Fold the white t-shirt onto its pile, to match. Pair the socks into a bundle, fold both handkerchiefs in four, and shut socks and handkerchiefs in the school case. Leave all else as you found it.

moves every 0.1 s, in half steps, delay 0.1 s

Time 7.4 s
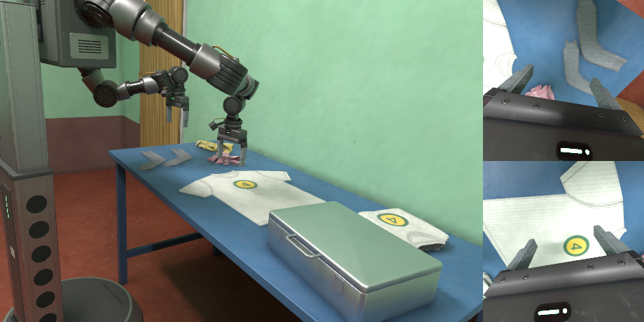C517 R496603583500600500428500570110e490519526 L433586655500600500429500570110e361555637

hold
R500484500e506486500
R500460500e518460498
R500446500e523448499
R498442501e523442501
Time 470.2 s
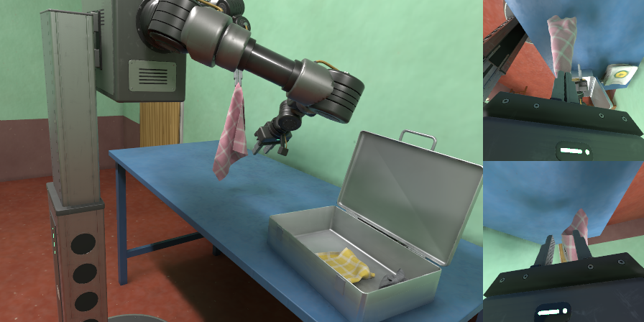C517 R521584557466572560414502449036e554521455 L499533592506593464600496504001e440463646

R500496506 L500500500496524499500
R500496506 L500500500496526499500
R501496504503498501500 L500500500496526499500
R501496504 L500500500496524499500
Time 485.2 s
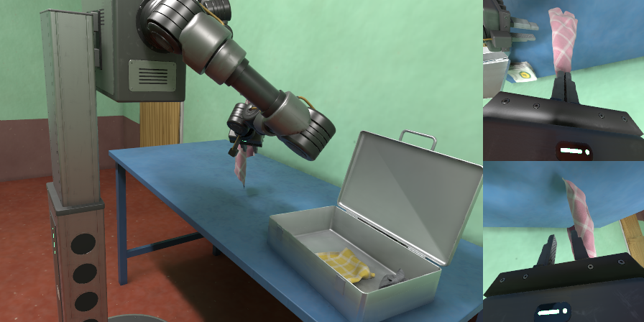C517 R514586567521565573404500528029e541545461 L504539589542591509494494600001e452455634

R497516528500508500500
R501514527
R502514527e497502524
R504514526e497500524
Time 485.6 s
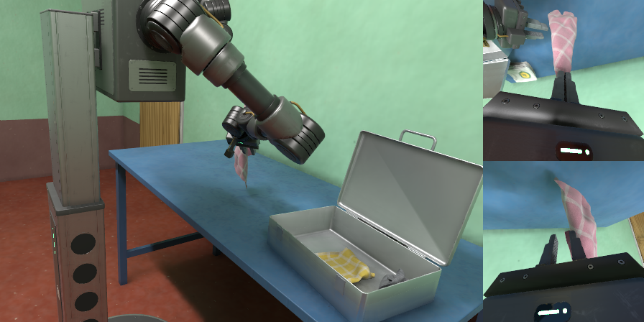C517 R514590574526565572406500534024e538549468 L504539589542591509494494600001e451455635

R504514526e496502520
R504512526e494502521
R506512523
R508510523
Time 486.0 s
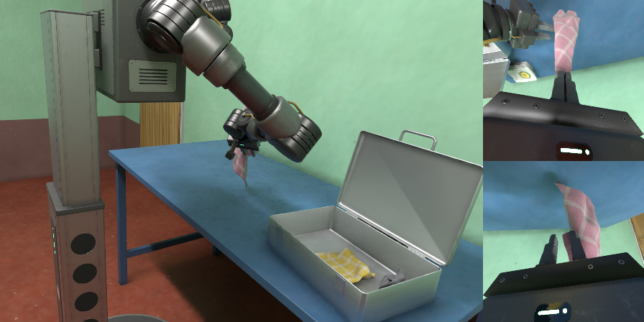C517 R515593580526565572406500534024e537550473 L504539589542591508494494600001e451455635

R509510522
R511512520
R510510518
R508506510
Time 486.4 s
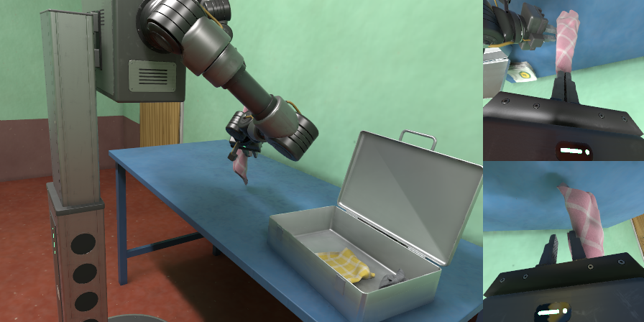C517 R517595584526565572406500534024e536550475 L504539589542591508494494600001e451455635

hold
R500500500
hold
hold
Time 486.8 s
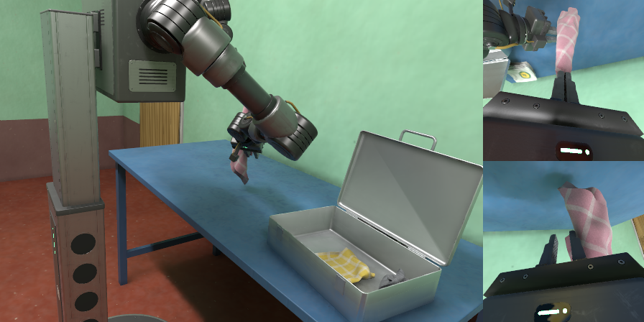C517 R518596586526565572406500534024e536550476 L504539589542591508494494600001e451455635

hold
hold
hold
hold
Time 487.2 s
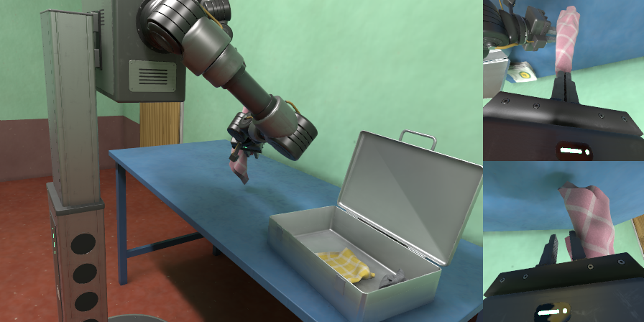C517 R518596586525565572406500534024e535550476 L504539589542591508494494600001e451455635

hold
hold
hold
hold
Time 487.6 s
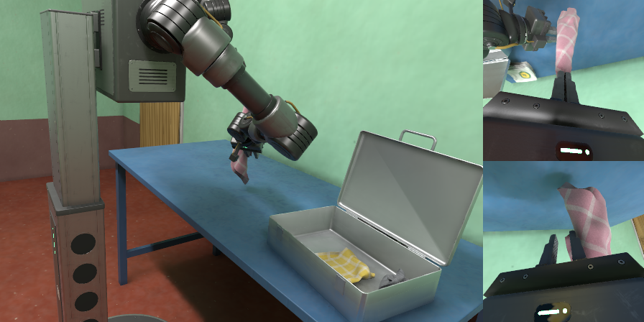C517 R518596586525565572406500534024e535550476 L504539589542591508494494600001e451455635

hold
hold
R498500501500500500490
R499500503502502499484
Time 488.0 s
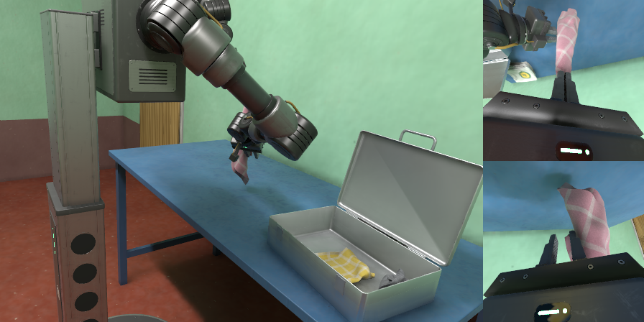C517 R517596586526565572406500534024e535550476 L504539589542591508494494600001e451455635

hold
R499500503499500498486
R499500503
R501500502500500500500
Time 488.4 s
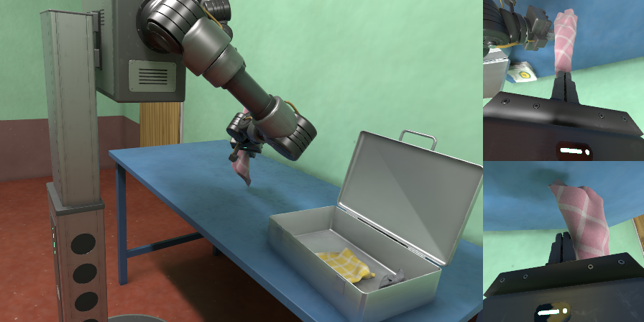C517 R517596586526564572406501534001e535550477 L504539589542591508494494600001e451455635

hold
hold
hold
R498500501
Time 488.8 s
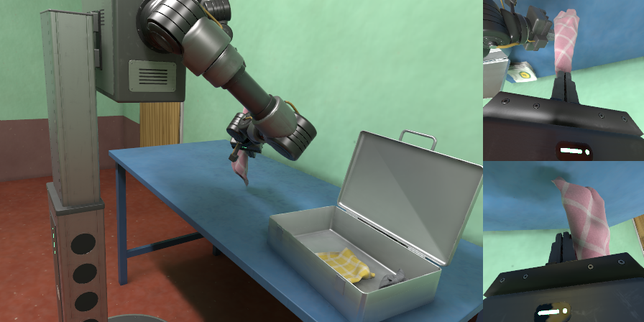C517 R517596586526564572406500534001e535550477 L504539589542591508494494600001e451455635

hold
hold
hold
hold
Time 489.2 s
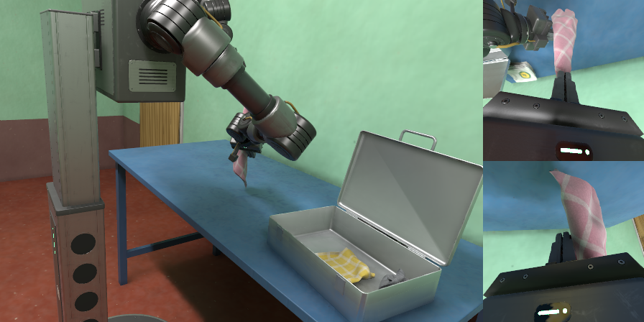C517 R517596587526564572406500534001e535550477 L504539589542591508494494600001e451455635

hold
hold
hold
hold
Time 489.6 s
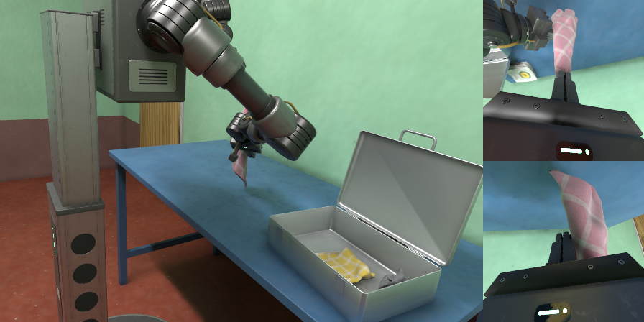C517 R517596587526564572406500534001e535550477 L504539589542591508494494600001e451455635

hold
hold
hold
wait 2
R503494484495496497500 L496500499501506504500
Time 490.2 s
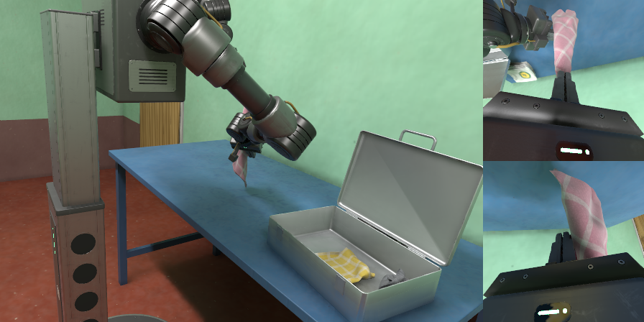C517 R517596587526564572406500534001e535550477 L504539589542591508494494600001e451455635

R505486469491490497500 L492500496504510505500
R506482462491486497500e522478478 L492500494504512505500e500488494
R504484461489486497500 L492500494504512507500e501482489
R505484463488488496500 L490500495504512507500e499480490
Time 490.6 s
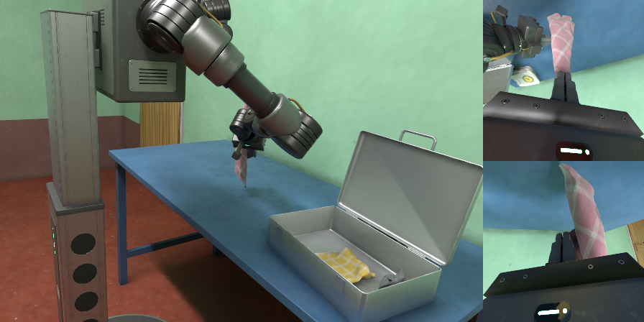C517 R518594580523568570404504527001e538548474 L502539589539592508501491600001e451454634

R503484465488488496500 L490502495504512507500e499482492
R503482465488488496500 L489502497504512507500e500488494
R503480465486486496500 L491502497504512507500e501494497
R503480465486486496500 L491502497504514505500e501498496
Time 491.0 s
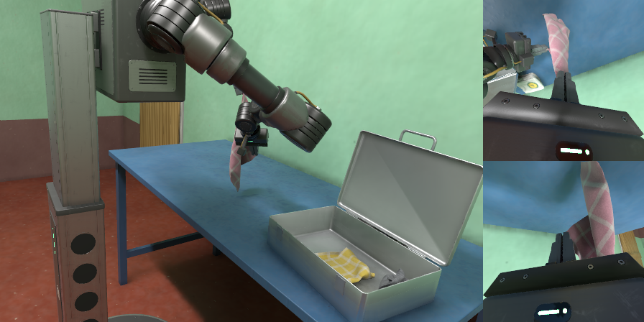C517 R519590573519573566402509518001e542543471 L500540588535593507511488599001e451451632

R504480467486488496500 L492502496504514505500
R504480467486488496500 L490502495504514507500
R504480467489486497500 L490502495504512507500
R504478467489486497500 L490504495504512507500
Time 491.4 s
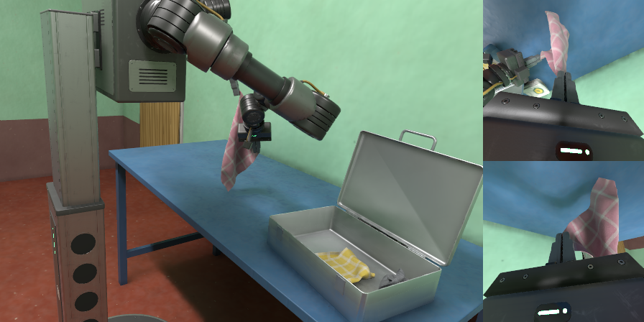C517 R520586565515578561401514507001e547535472 L498540587531595507521486597001e451450632

R504476467486486496500 L490504495504514507500
R504474467484488497500 L490504495504514507500
R502474468484488497500e523438513 L491504497504514507500
R504474467484486495500e526424515 L489504497504516507500
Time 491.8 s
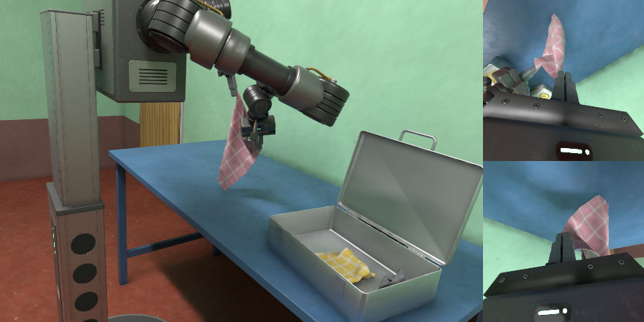C517 R521580557511584554401516495001e552523473 L496541586527596507533484593001e453450630

R504472467484486495500e524418515 L488506496504516505500
R503470465484488497500e519420513 L490506495504514505500
R502472468484488497500e516420511 L490506495503514508500
R501472470484486497500e511420513 L490508495503514508500
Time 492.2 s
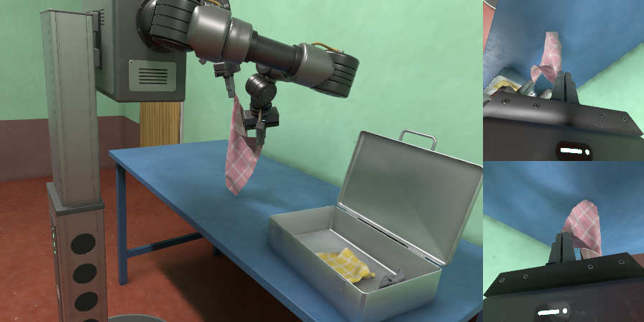C517 R521574550509589545403519484001e557506475 L494542585523597507544484588001e454450630

R500472475484486497500e507424515 L490508495504514507500
R499474477484486497500e503428516 L491508497504514505500
R497476478484486497500e499430517 L490508495502514506500e502500499
R498478480485488499500e499438515 L490510495502514506500e505506496
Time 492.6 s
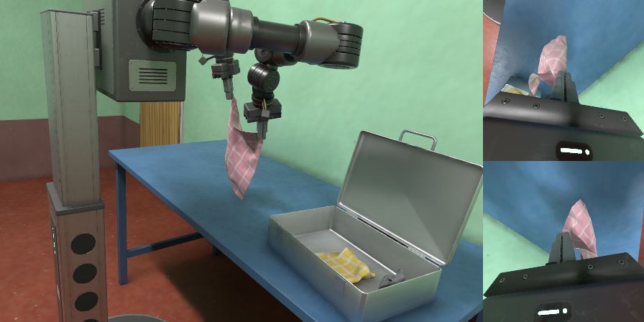C517 R521569545508593537405519473001e557494477 L492544584520598507552484584001e455451629

R496480482487488498500e496448512 L492512494502514506500
R496480482487486498500e494450513 L492514494502512506500
R496480482487486498500e495454510 L492514496502512506500
R497480484489488497500e493456511 L492514496502512506500
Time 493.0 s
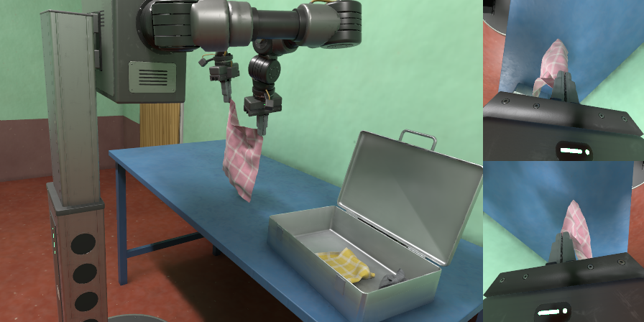C517 R521564541506596528409517462001e557482480 L490547583516598507561485578001e456452628

R496482482489488497500e492460509 L492518494502514506500
R495482485487488498500e493468511 L490520495502512506500
R496482487487488498500e492470513 L492520496502512506500
R496484489489488497500e490468514 L492520496502512506500
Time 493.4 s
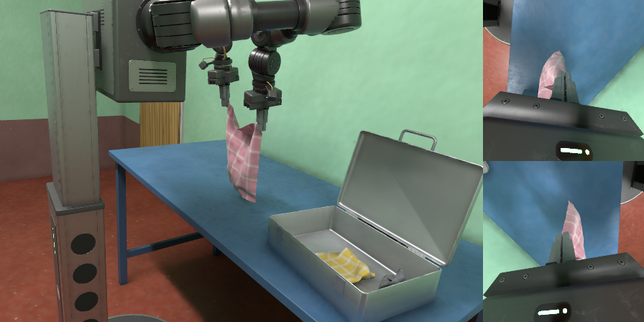C517 R520561538506598520413515453001e555474482 L488551582512599507568487572001e458454627

R494484489489488497500e487464517 L492522496499512504500
R492484490487490500500e487464517 L492522494499512504500
R493486492489490499500e486466515 L492522496501510504500
R496492495 L495514497501508504500
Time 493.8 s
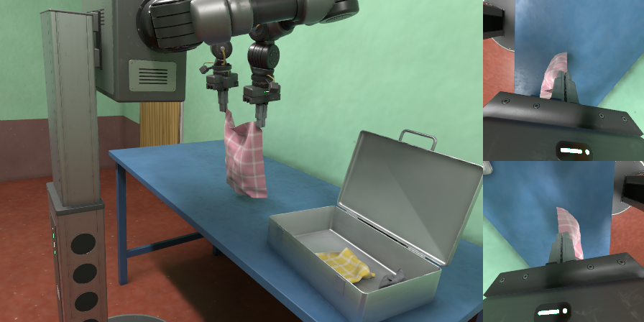C517 R519557536505599512417511445001e553467485 L487555581509599506575489566001e460458627

hold
R500498500498500501500 L501498497500500500500
hold
L500500500
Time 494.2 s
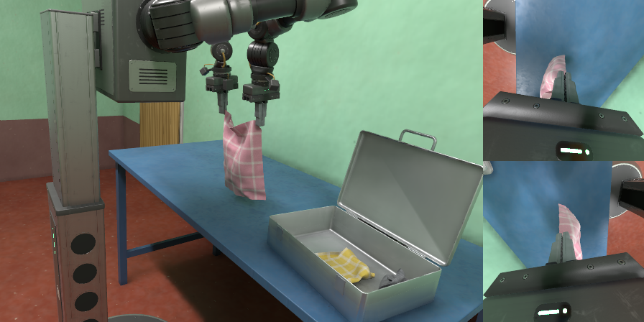C517 R518557535505599510418510443001e552464487 L487556581508599506576490564001e462459627

R500500500
hold
hold
hold
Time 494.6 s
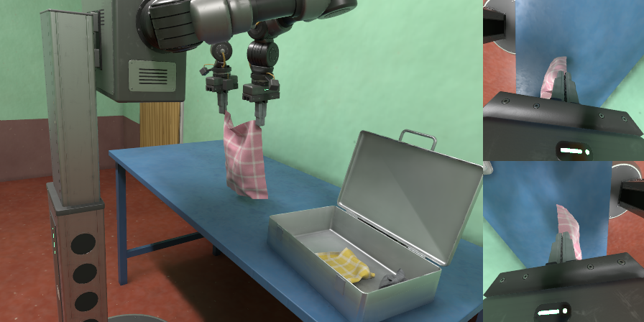C517 R518557535506599510418510443001e551464487 L487557581508599506576490564001e462459627

hold
hold
hold
hold
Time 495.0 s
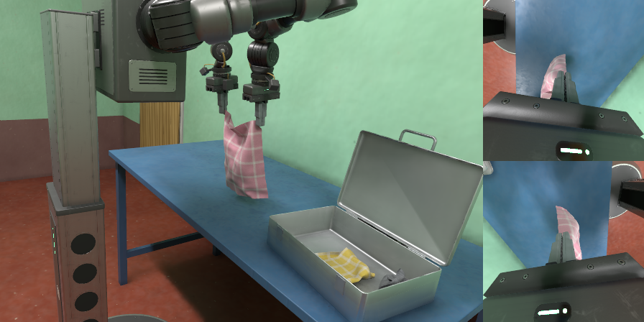C517 R519557535505599510418510443001e552464487 L487557581508599506576490564001e462459627

hold
hold
hold
hold
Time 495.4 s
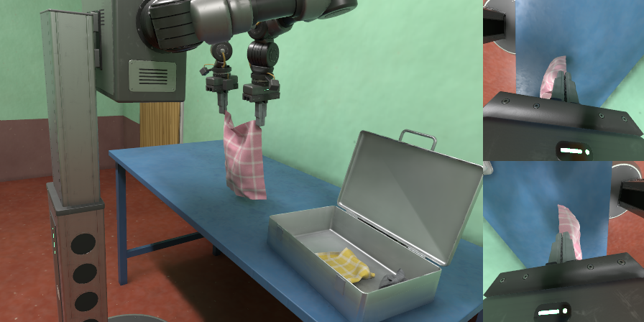C517 R519557535505599510418510443001e552464487 L487557581508599506576490564001e462459627

hold
hold
hold
hold
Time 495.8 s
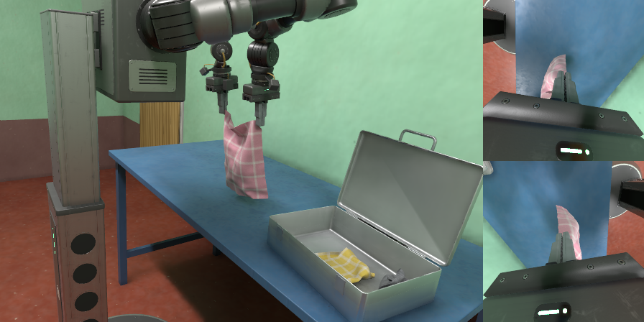C517 R519557535506599510418510443001e552464487 L487557581508599506576490564001e462459627

hold
hold
hold
hold
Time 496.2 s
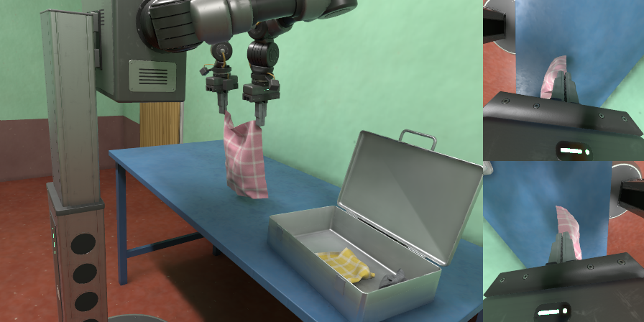C517 R519557535506599510418510443001e552464487 L487557581508599506576490564001e462459627

hold
hold
hold
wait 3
R499502492 L495502497
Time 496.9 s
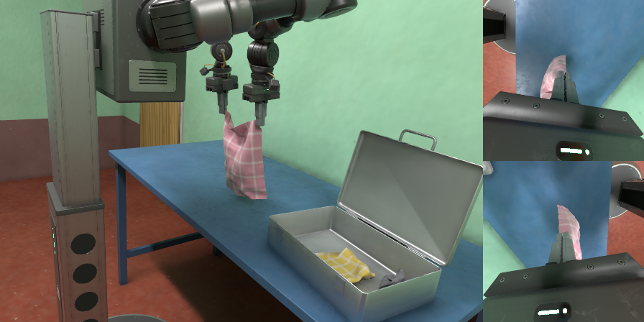C517 R519557535506599510418510443001e552464487 L487557581508599506576490564001e462459627

R499504484 L490502495499502503500
R498504480499498503500 L489504493
R498504480 L489504493499502503500
R498504482497500503500 L489504493
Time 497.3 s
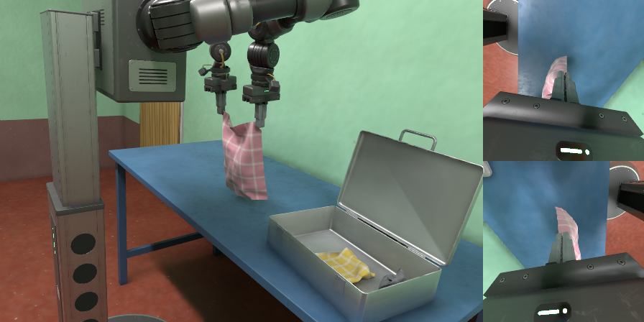C517 R518557532504599510419509443001e552464485 L485557580507600505577491563001e462460627

R498504482 L490504495499502503500
R498504482 L490504495497502503500
R498504482498500501500 L490504495
R500504481496500501500 L490504495
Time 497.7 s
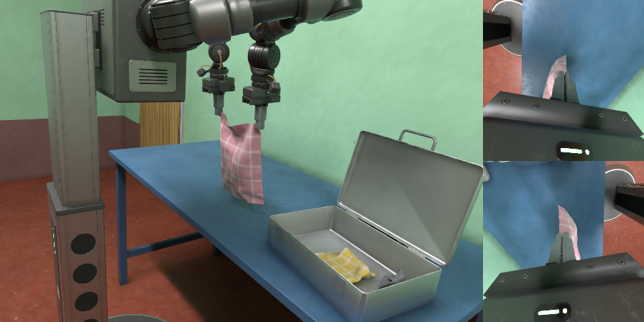C517 R518558528503600508418508443001e553465482 L483558579505600504578493563001e462461627

R499504479 L489504493499502503500
R498504480499498503500 L489504493
R498504482499498503500 L489504493499502503500
R498504482497500503500 L490504495499502503500
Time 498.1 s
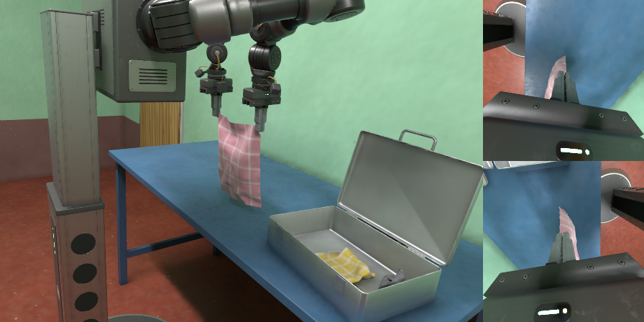C517 R518559524502600507419506442001e554466479 L481559577504600503578495562001e462462627

R499502484 L490502495
R499502490 L493502498499500503500
L497500499
hold
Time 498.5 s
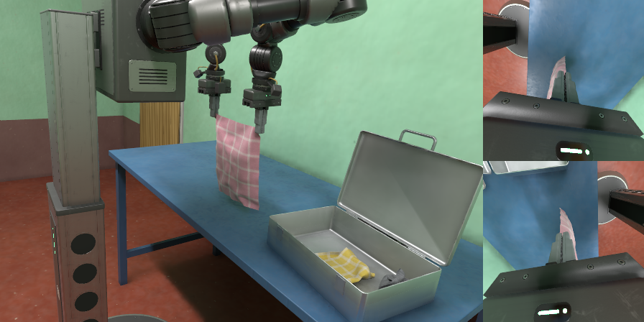C517 R518560521501600505418504442001e555467477 L479560576503600502579497562001e463462627

hold
hold
hold
hold
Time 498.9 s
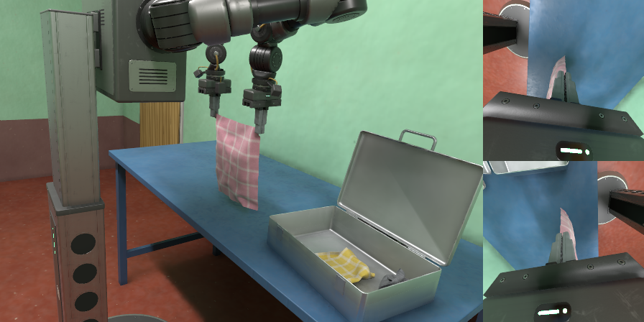C517 R518560521501600505418504442001e555467477 L479560576503600502579497562001e463462627

hold
hold
hold
hold
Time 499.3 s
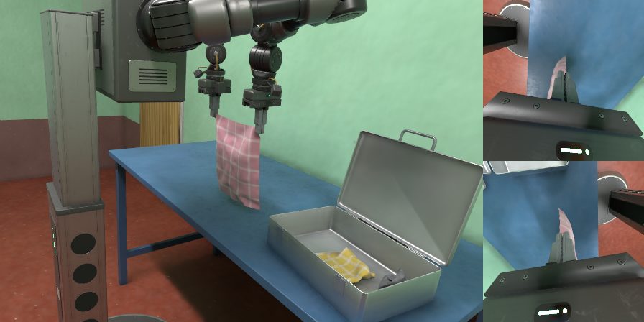C517 R518560521501600505418504442001e555467477 L479560576503600502579497562001e463462627

hold
hold
hold
hold
